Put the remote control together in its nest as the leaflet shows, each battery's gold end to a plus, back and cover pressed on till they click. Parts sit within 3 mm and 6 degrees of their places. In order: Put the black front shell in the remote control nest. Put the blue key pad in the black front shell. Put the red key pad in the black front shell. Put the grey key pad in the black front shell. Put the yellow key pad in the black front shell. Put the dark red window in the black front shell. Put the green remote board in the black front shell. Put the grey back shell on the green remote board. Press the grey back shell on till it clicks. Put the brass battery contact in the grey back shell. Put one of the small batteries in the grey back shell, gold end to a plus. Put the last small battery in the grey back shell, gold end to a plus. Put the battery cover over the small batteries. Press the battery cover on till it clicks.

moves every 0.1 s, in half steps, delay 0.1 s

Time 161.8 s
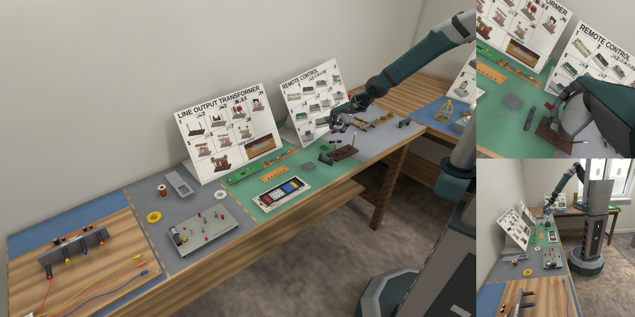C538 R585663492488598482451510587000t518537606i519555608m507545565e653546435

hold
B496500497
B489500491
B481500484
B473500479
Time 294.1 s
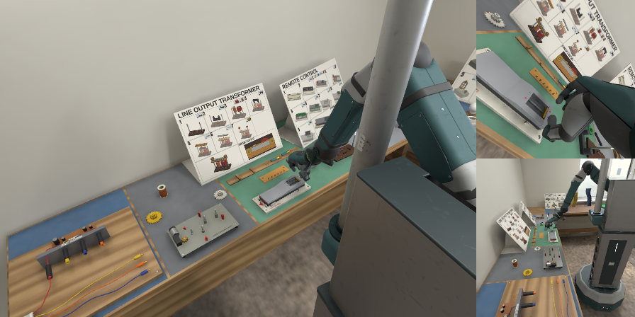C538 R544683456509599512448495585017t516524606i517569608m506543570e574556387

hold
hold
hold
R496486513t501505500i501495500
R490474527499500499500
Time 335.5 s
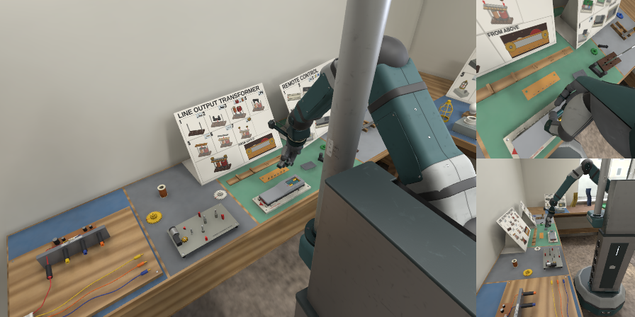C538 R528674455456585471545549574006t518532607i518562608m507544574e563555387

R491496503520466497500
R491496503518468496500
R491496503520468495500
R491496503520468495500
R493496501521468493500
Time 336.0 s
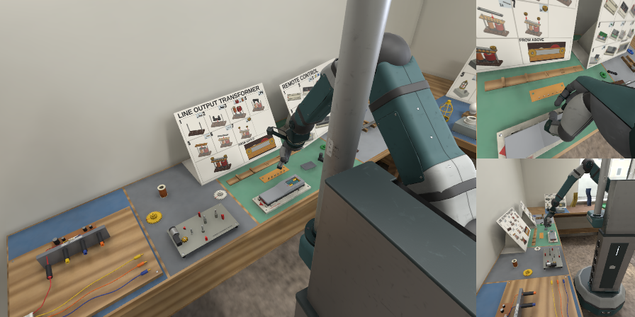C538 R526674456468591476519531593006t518532607i518562608m507544574e563553385

R492496500521468493500
R490496501521468493500
R490496501521470490500
R490496501521470490500
R492496500521470490500
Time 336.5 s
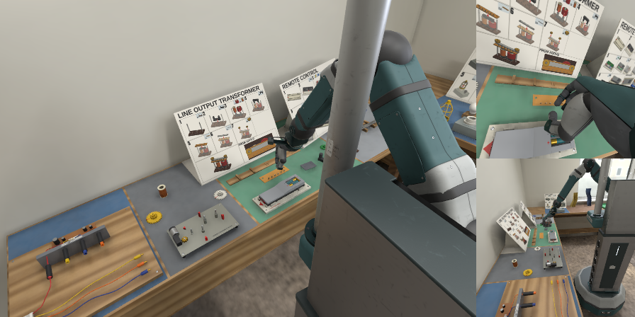C538 R525673457479597485495515599006t518532607i518562608m507544574e562552383

R492496500521474490500
R493498498518478493500
R496500499511486494500
hold
hold
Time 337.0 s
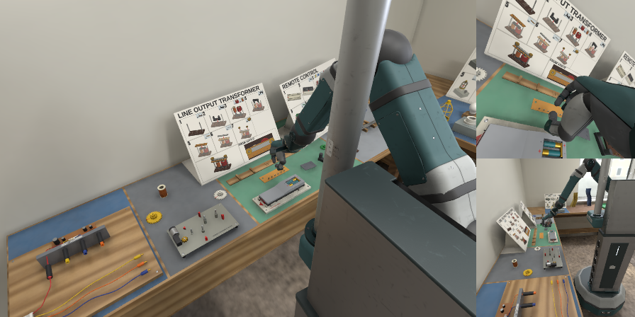C538 R523673457489599497474500597006t518532607i518562608m507544574e562551382

hold
hold
hold
R499500499
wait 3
Rt500499501i500501502
Rt500492509i498510511
Rt501478517i497526517
Rt500465515i498534513
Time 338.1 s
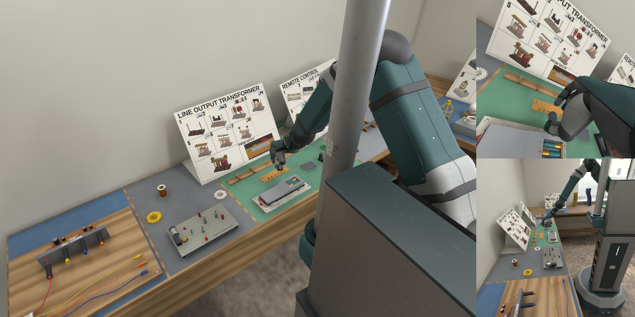C538 R523673457489599497475500597010t518529610i517566613m507544574e562551382

Rt499469507i500527504
Rt498480500i501514499
Rt498490498i501507498
hold
Rt499498499i500502499
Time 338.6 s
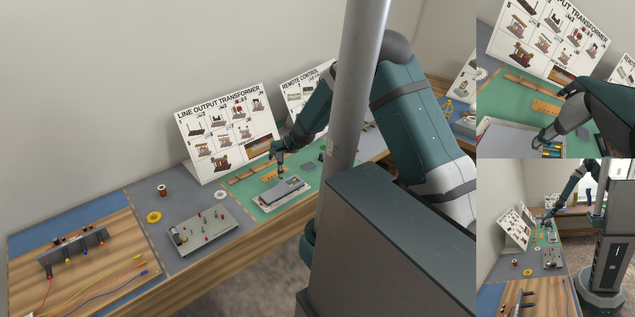C538 R523673457489599497475500597069t516490624i515603624m507544574e562551382

hold
B503500501
B512500504
B524500509
B536500514
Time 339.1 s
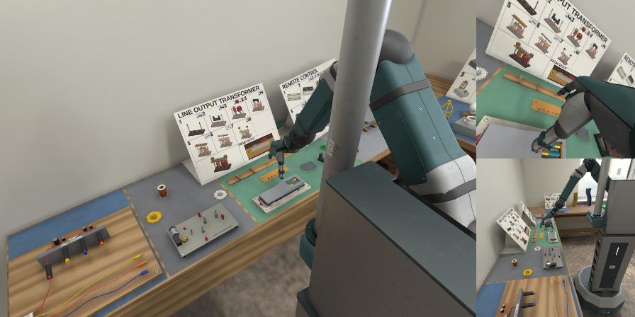C538 R523673457489599497474500597072t515488623i516605624m507544574e563551383

B547501517
B556501521
R500500500 B562501523
B567501525
R499500499 B569502527
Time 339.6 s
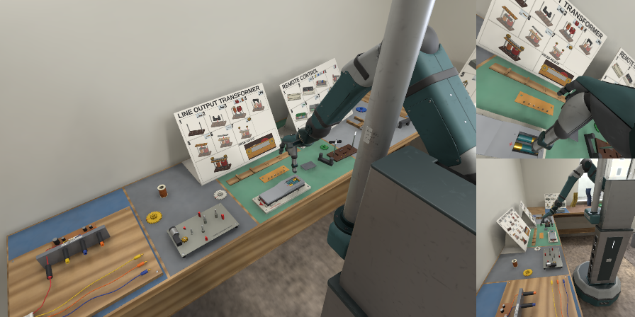C538 R537673465489599497468500595072t515488623i516605624m507544574e581551394

B568502528
B565502526
B560501522
B553501520
B543501517
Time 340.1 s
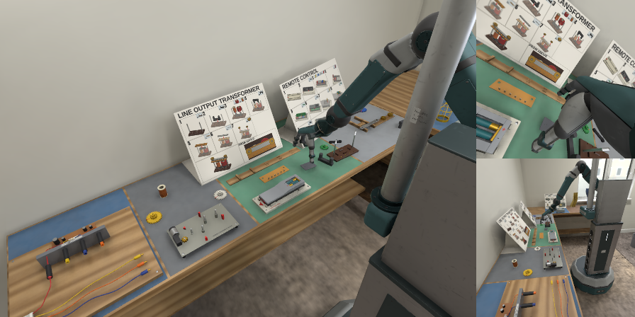C538 R553673477489599495459500591072t515488623i516605624m507544574e603551410

R499500499 B532500513
B520500507
hold
hold
hold
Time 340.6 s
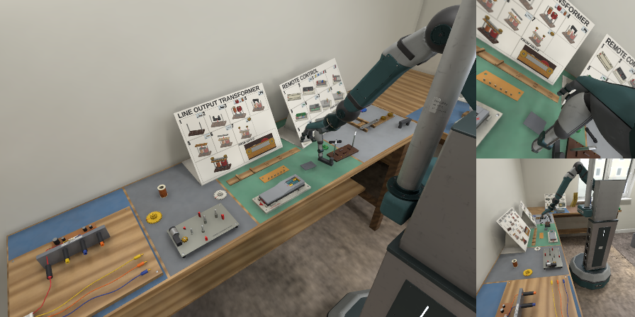C538 R560673484489599495455500589072t515488623i515605624m507544574e613551418

hold
hold
hold
hold
hold
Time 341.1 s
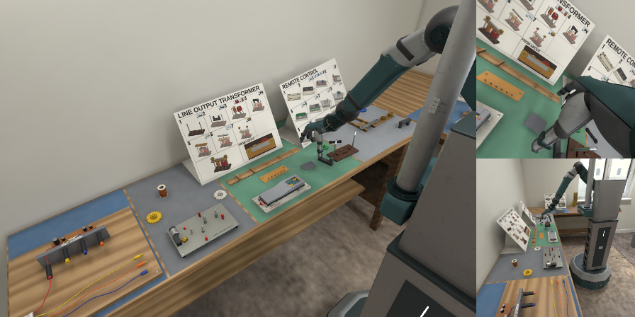C538 R560673483490599495455500589072t515488623i515605624m507544574e613551418

hold
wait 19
R506520506t500506502i500494502
R511542509t500517502i500482502
R508552509
R501548504500500500500t500511500i500489500
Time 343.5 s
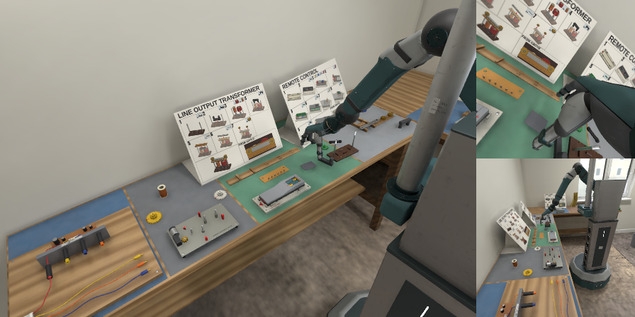C538 R561677484490599495455500589061t515495625i515597626m507544574e612554420

R497542500t500508499i500490499
R496536499t500510500i500489500
R497520497t500511500i500488500
R499506499t500511500i500489500
Rt500509500i500495500
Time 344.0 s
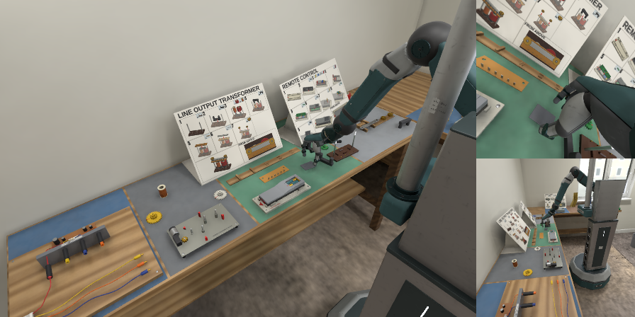C538 R560687484490599495455500589032t515513625i516577625m507544574e609560425

Rt500499500
Rt500503499i500494499m500500498
Rt500501500i500499500m499500500
Rt500506499i500496499m500500499
Rt500503500i500502500m500500501
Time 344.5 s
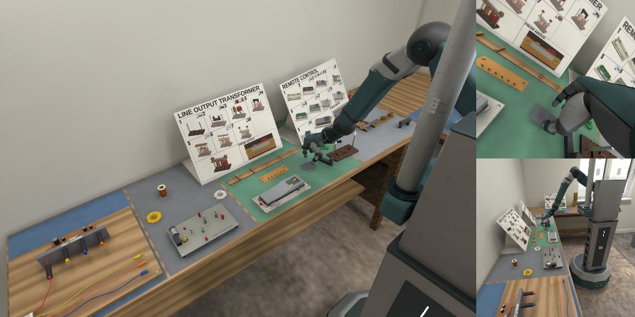C538 R560687484490599495455500589021t516521624i516568625m506544573e609560425

Rt500503500i500497500
Rt500499500i500502500
Rt500503500i500497500m500500499
Rt499500500i499502500m499500500
hold
R503500500m500500501
Rt500499500
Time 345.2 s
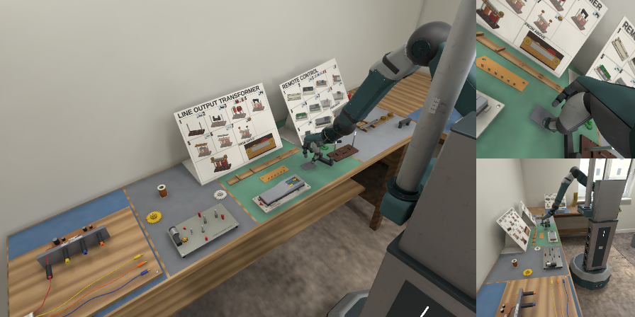C538 R560687484490599495455500589017t515524624i515569625m506544574e609560425

hold
hold
R497510500501498499500
R496522499501496499500
R496526496
R499524496
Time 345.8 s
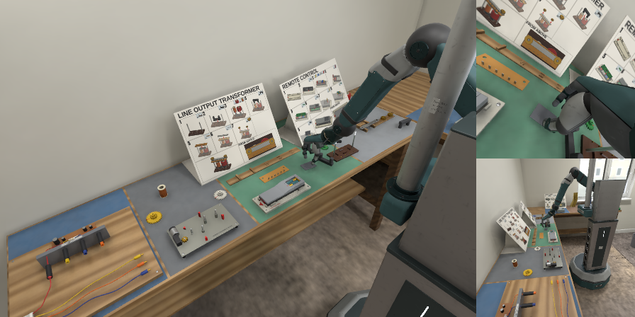C538 R560689484491599496454500589018t515524624i515570625m506544574e608562426

R500518497
R499516499
hold
hold
hold
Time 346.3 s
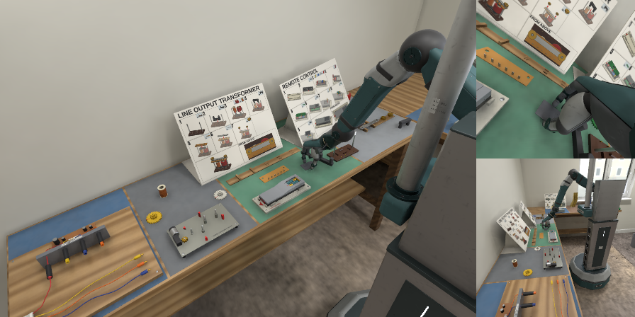C538 R560693484491599496454500589018t515524624i515570625m506544574e606565427

hold
Rt500501500
Rt500505500i500496500
hold
Rt500504500
Rt500504500i500496500
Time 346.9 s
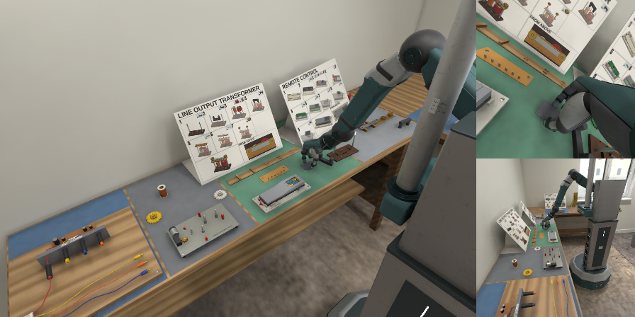C538 R560693484491599496454500589014t515527624i515568625m506544574e606565427

Rt500501500i500499500
Rt501505499i501495499m500500497
R501500499t500505499i501495499
Rm500500497
Rm500500497
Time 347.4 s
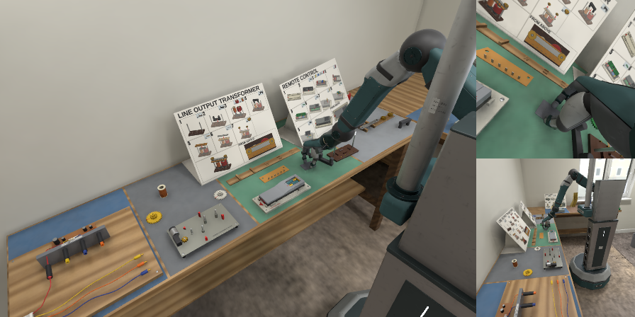C538 R560693484491599496454500589010t515530624i516566625m506544572e607565427

R501498501m500500497
Rm500500497
R499498501
hold
R500498500m500500498
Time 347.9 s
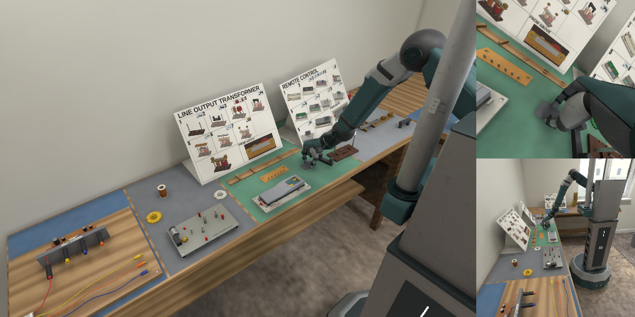C538 R560693484491599496454500589010t515529624i516565625m506544568e607565427

hold
hold
R500496500
R500494500
R500492500
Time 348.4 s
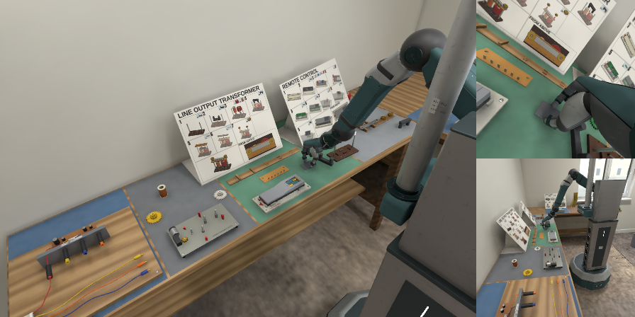C538 R560692484491599496454500589010t515530624i516565625m507544566e607564427

R500492497
R500490497
R500488500
R500486500
R500484500
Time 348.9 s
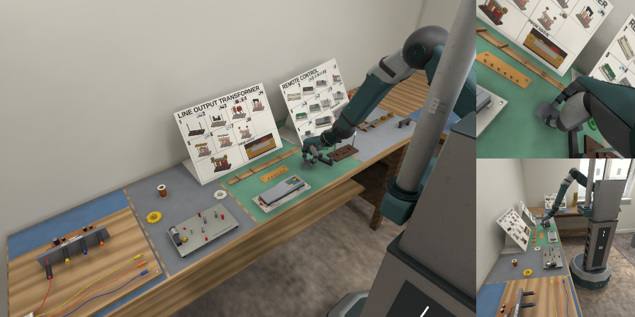C538 R560690484491599496454500589010t515530624i516565625m507544566e607563426

R500482500
R500484500
R500488500
R500490500
R500492500
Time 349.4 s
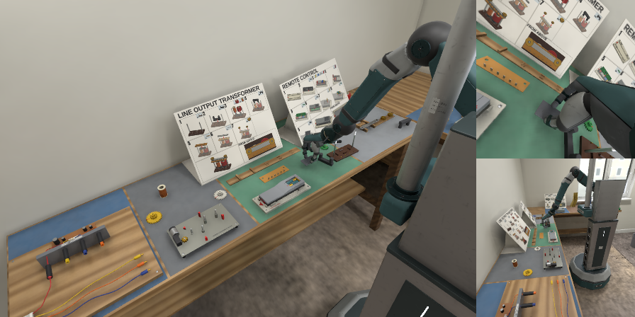C538 R560686484491599496454500589010t515530624i516565625m507544566e608560424

hold
hold
hold
R494496491500498500500
R489490483
R483484474499496501500
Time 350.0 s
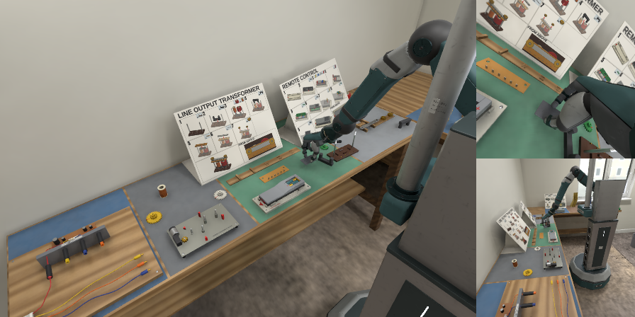C538 R559685483491599496453500588010t515530624i516565625m507544566e609559424

R481480469499496501500
R478478460499494501500
R472480452497494503500
R470482443497494503500
R468486439499492504500
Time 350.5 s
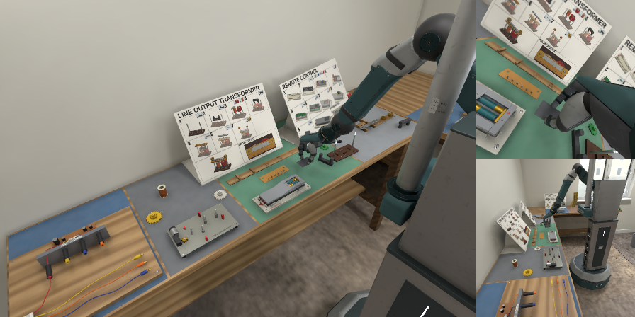C538 R553680473489599494449500586010t515530624i516565625m507544566e608555418

R470492440499492504500
R471500442497494503500
R471504447496494504500
R474506453
R475508463497496503500
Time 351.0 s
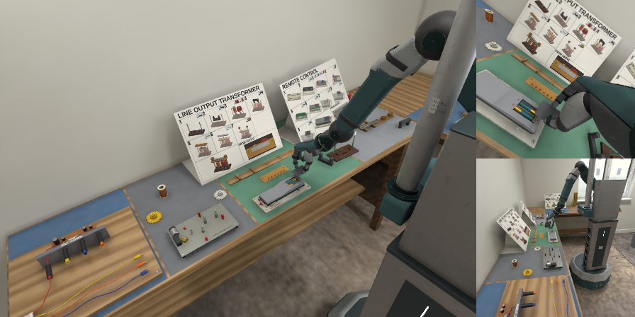C538 R546679459487599491444500583010t515530624i516565625m507544566e604552412

R475510471497498503500
R476512478497500503500
R480510483497500503500
R487506490
hold
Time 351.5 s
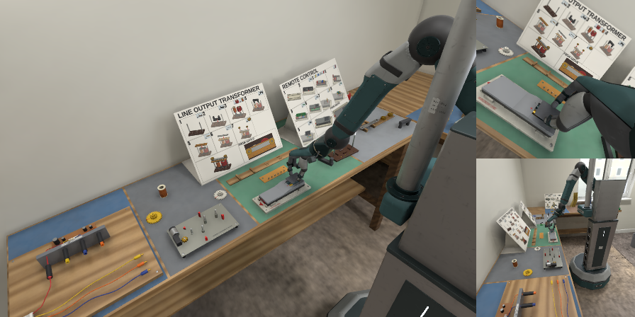C538 R540682453484598489443501582010t515530624i516565625m507544566e600553410

hold
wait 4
R497502497499502501500
R496506496
R496506496
R499506499
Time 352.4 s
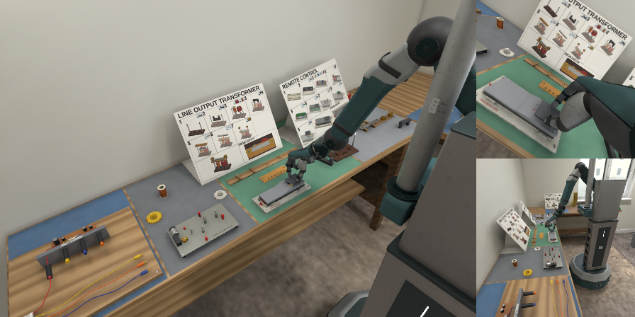C538 R539682452483598488444501583010t515530624i516565625m507544566e600554410

R500506500501500501500
R500506500
hold
R499502499
R497500497
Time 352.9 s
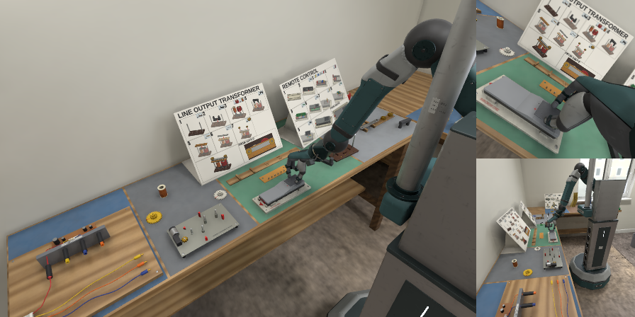C538 R539684452483598488444500583010t515529624i516565625m507544566e599555410

hold
R497498497
R497500497499500501500
hold
hold
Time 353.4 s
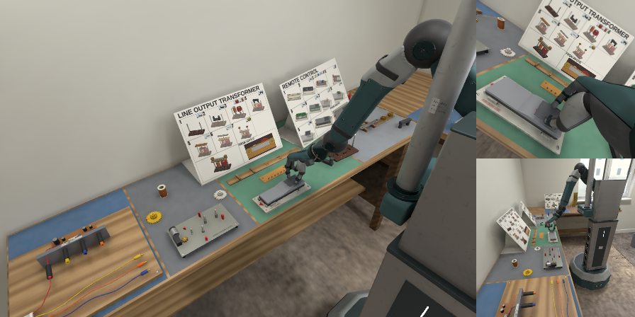C538 R538684452482598488444500583010t515529624i516565625m507544566e598555410

R500500500500500500500
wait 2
Rt501504499i500496499m500500501
Rt501500500i500499500m500500502
Rt501497500i500502500m500498504
Rt500496500i500503500m500500507
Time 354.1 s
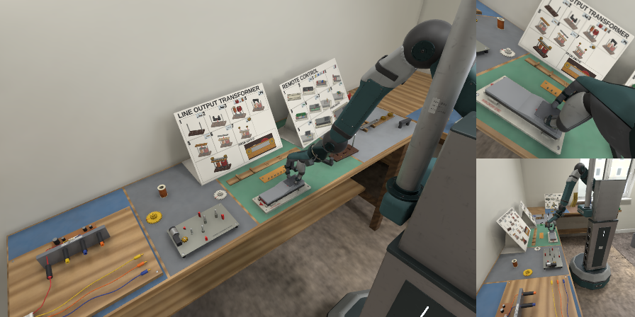C538 R538684452482598488444500583010t515529624i515565625m507544567e598555410

hold
hold
hold
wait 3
R501494499
R500486500
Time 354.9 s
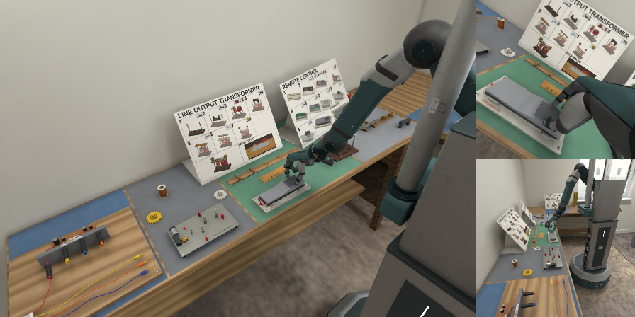C538 R538684452482598488444500583016t515525624i515569625m507544574e599555410

R500484500
R500490500
hold
hold
hold
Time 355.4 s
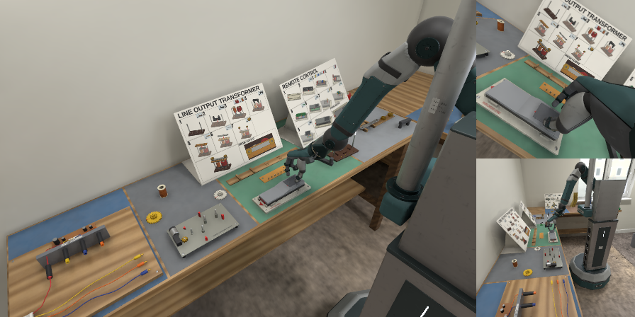C538 R538681452482598488444500583016t515525624i515569625m507544574e600554409

R501502499t500506500i500490500
R503504500
R503504500t500506500i500495500
R501504501t500504500i500497500
R501508501t500500499i500499500
R501510501t500504498i501493498
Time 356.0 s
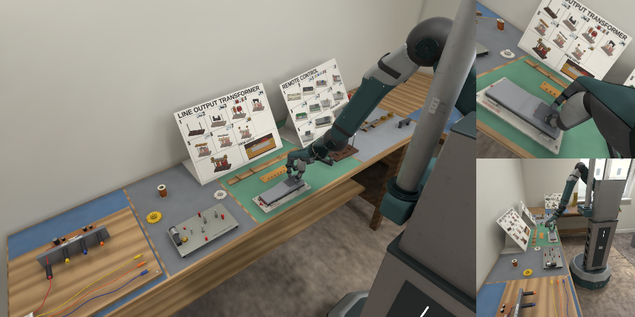C538 R538682452482598488444500583005t515532624i515560626m507544574e599554410

R500510500t500502500i500499500
R500510500t500504500i500496499
R501508499t501508498i502492497m500500497
R501508499t501509497
R500508500t500498501i499505501m500500501
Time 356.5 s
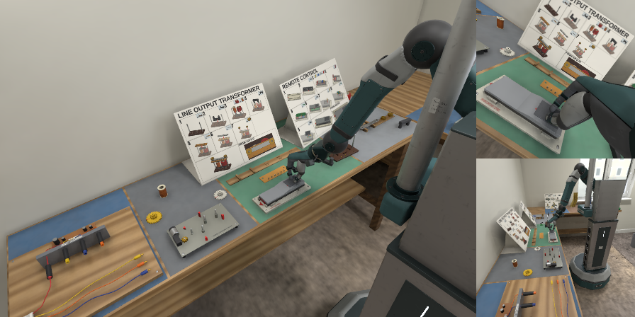C538 R539684452482598488444500583000t515537623i517553624m507544573e598556410

hold
Rt499495502i498506502
Rt499494502
R499502499i500503501
R500496497t498493503i499504502
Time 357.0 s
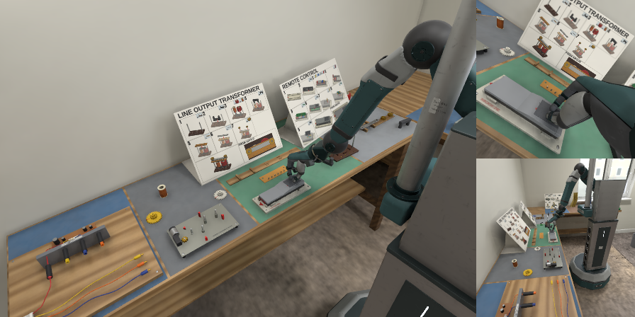C538 R539684452482598488444500583000t516538623i516556625m507544574e598556411

R500486497i499504501
R500476497i500501500
R501468499t500501499i500499499
R501464499t501503499
R500464500t501503499
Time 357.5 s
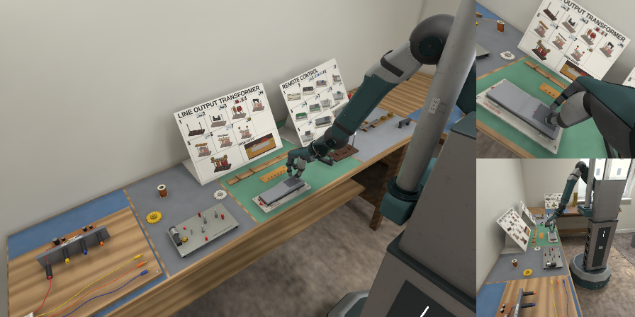C538 R539679452482598488444500583004t514532625i516559625m507544574e600553409

R500470500t501502499
R500484500
R500494500
hold
hold
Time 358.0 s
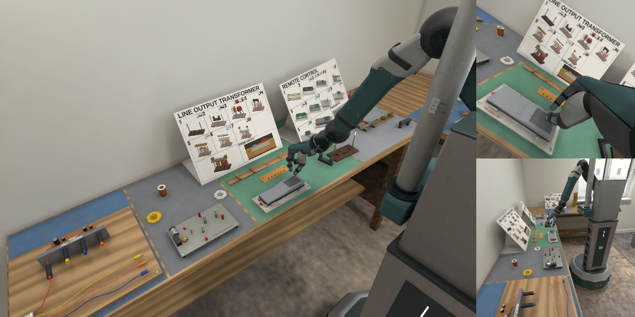C538 R539674452482598488444500583001t515535624i516558625m507544574e603549406

hold
hold
hold
hold
hold
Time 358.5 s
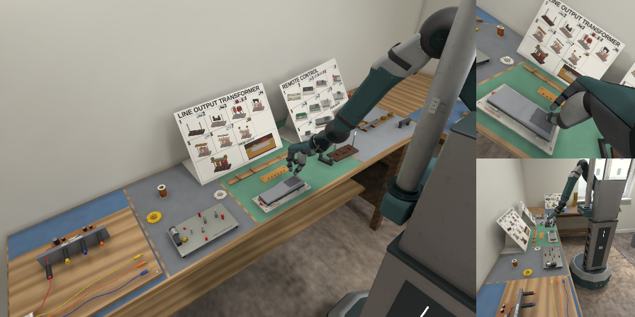C538 R539674452482598488444500583001t515535624i516558625m507544574e603549406

hold
hold
hold
R507484496t500487500i499513500
R514466492t500475500i499523500
